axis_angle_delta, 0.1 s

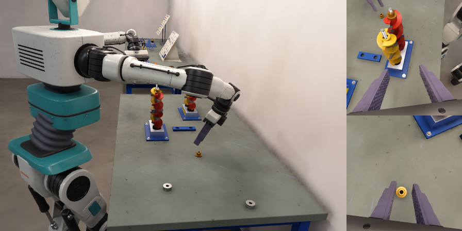R 426 -393 75, -9 41 -91, 98 21 0, 35. L 509 40 234, -25 -53 -81, -91 42 0, 67. Base. Camera -541 -990 629, 74 57 -37, 62 -78 5

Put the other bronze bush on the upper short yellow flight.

right position: -0.2 -0.4 -1.8; rotation: -0.88 -0.35 0.31 0.2
left position: 0.0 0.0 0.0
base: 0.0 0.0 0.0
